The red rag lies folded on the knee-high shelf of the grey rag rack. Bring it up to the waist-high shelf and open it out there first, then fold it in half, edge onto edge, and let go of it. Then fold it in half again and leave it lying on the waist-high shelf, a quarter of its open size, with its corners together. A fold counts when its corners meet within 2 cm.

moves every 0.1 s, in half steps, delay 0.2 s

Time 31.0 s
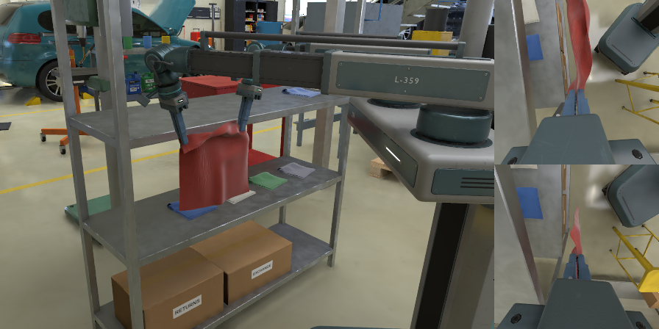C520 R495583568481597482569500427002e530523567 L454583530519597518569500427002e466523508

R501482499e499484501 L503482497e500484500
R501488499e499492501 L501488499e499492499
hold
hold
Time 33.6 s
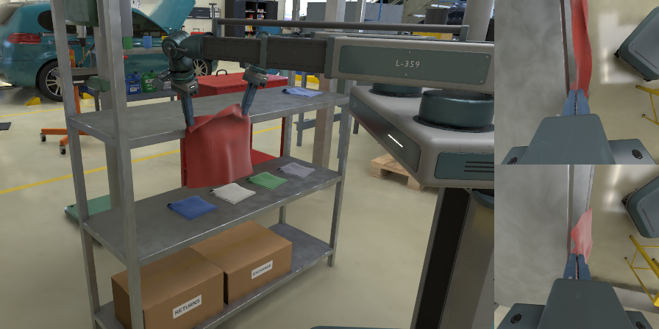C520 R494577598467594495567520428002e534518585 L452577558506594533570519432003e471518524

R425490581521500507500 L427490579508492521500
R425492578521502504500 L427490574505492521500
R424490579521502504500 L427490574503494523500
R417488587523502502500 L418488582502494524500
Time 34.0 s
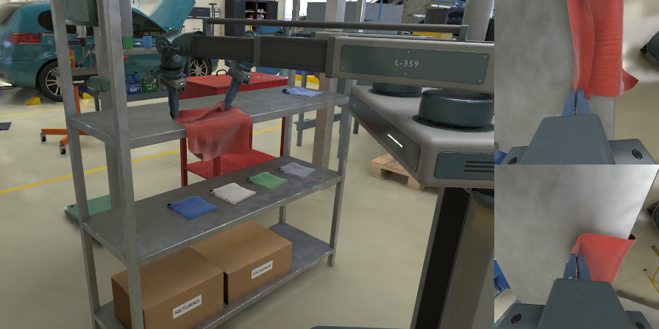C520 R477576617462592508565533432002e520518596 L436576576491592538570533437002e464518538

R411486592524504504500 L413486591502494524500
R416484588523504502500 L418484588500494523500
R428484575520504502500 L429484574500496520500
R457486545513502501500 L458486543502498513500
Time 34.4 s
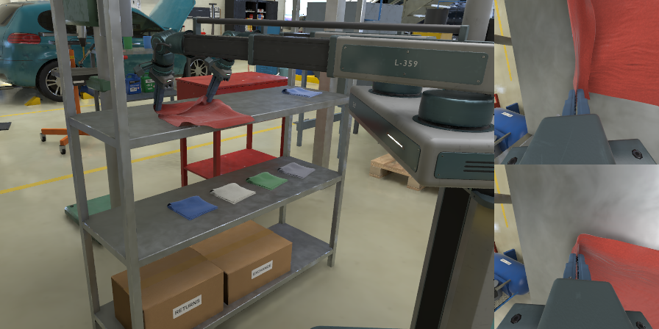C520 R458574637462589524563544437002e502518606 L418574595474589537566544440002e455518556

R485490516507500501540 L485490516502498507540
R499492501 L497492500
R503494500501500501540 L500494497501500501540
R504494501500500503540 L500494497504502498540
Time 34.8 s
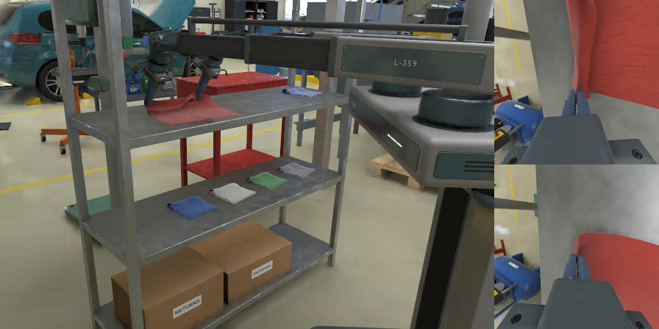C520 R452573643462587530563548439002e496518609 L412573601468587537564548440002e453518562

R506490500500500508540 L501490496510502498540
R508478494496496521540 L504478493521504498539
R512466487495492531518 L511468488531506497516
R526464470499480527500 L525464474524506504500
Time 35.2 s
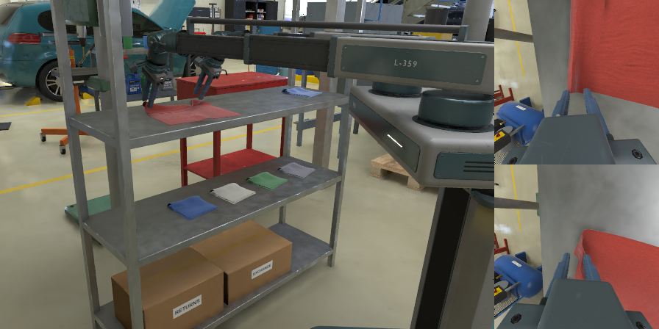C520 R453571644455585528560552439038e501518610 L412571601470584544564552443040e452518558

R543468452506468520476 L539468460514504514476
R559470435517454514500 L555472448508502521500
R569472425527444509465 L564474439503500523464
R565474426526444511500 L564476439502498521500
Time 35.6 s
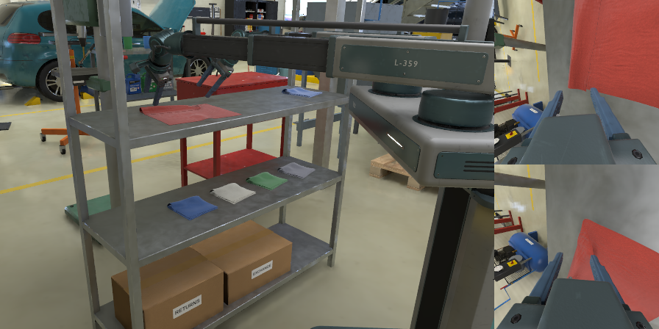C520 R461565634437575519563564456040e519518605 L419565593465575556557564449040e463518543

R557476438520448511475 L555476445502496518474
R548480444514450511500 L551478452503496517500
R543482450510452510500 L549478455502496516500
R533486463506462508500 L539482462502496513500
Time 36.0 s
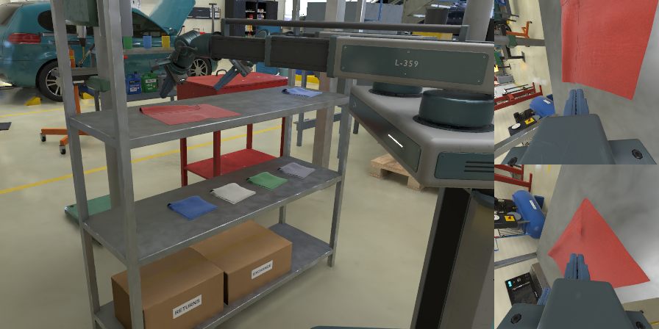C520 R474561620427568503568573493000e536518600 L432561581454569556549573451000e482518531

R522490474503474506500 L525488474500498508500
R511494486500486503500 L511494488
R503496494 L504496496
hold
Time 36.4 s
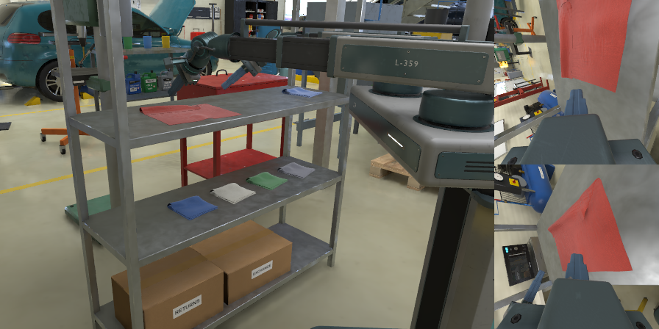C520 R478559614425565489564576509000e542518602 L437559576448565555544576452000e491518526

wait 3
R503498497
L504496496
hold
R503496497
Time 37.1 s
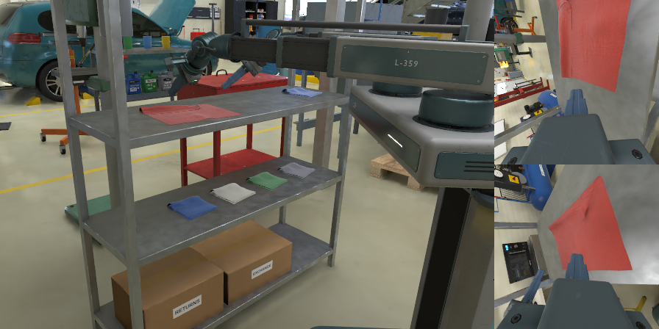C520 R478559614425565489564576509000e541518602 L437559576448565555544576452000e491518526

hold
hold
R529498487 L510496498
R553498476 L517496500
R543496481
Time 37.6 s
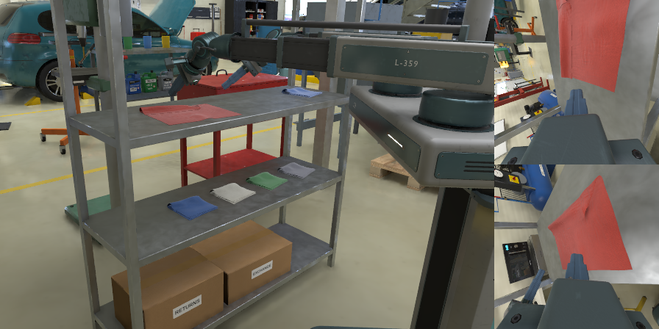C520 R479559614425565489564576509000e543518601 L438559575448565555544576452000e492518526

L507496498
hold
hold
hold
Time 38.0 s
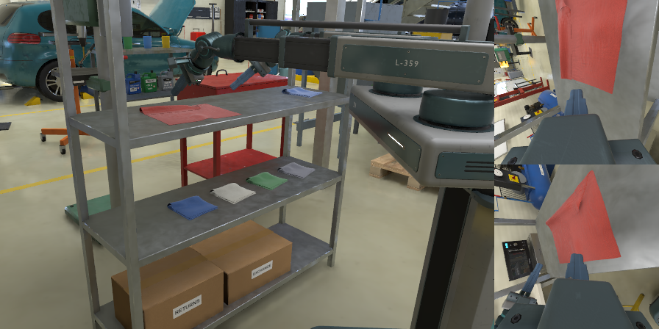C520 R486559611425565489564576509000e548518598 L440559576448565555544576452000e493518526

hold
R503502497 L501500499
R503514497e501518499 L501512499e501518499
R501530499e500532500 L503530497e500532500
R501544499e497542500 L501544496e499542501
